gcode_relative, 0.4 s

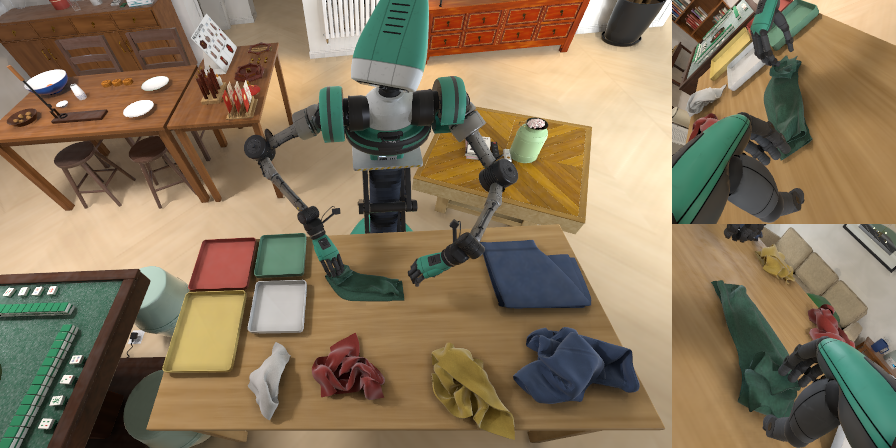R 443 -224 46, 18 10 -98, 85 49 21, 49, tips 15 15 124, 21 79 125, 4 79 125, -12 79 122, -27 82 110. L 521 88 94, 0 0 -100, 0 100 0, 44, tips 15 -17 124, 21 -76 125, 4 -77 125, -12 -76 122, -28 -79 109. Base. Camera 1068 -118 1108, -61 -8 -79, -1 100 -9

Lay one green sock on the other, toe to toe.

T1 G91 G1 X0.0 Y-0.5 Z-15.5 A0.0 B0.0 C0.0 S49.6
T2 G91 G1 X0.0 Y0.0 Z0.0 A0.0 B0.0 C0.0 S44.1
